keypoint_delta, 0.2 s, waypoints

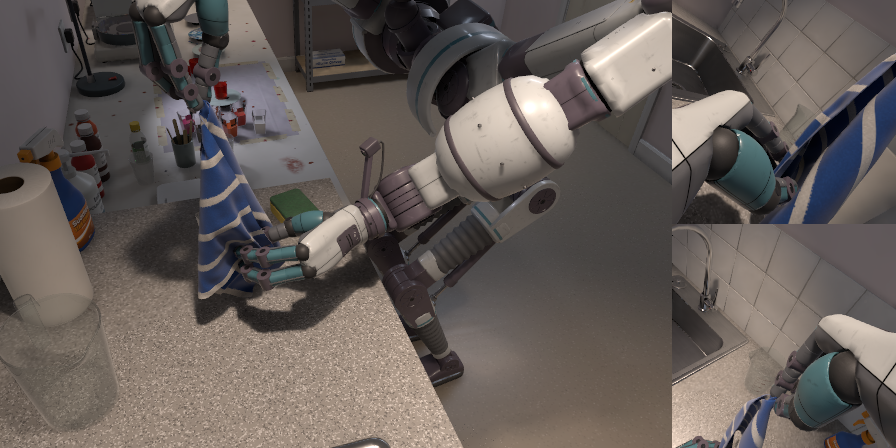R -163 301 618, 5 99 -12, -79 -4 -61, 0, tips 20 51 152, 31 65 155, 6 59 151. L -119 552 621, -95 26 15, 15 1 99, 10, tips 22 -43 153, 30 -71 154, 6 -74 154. Camera 832, 1 63 78, 100 -1 0

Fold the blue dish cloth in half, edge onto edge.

R501500500t506530486i497477489m500496498 L500500500500500495501500504t500500500i500501500m500501500
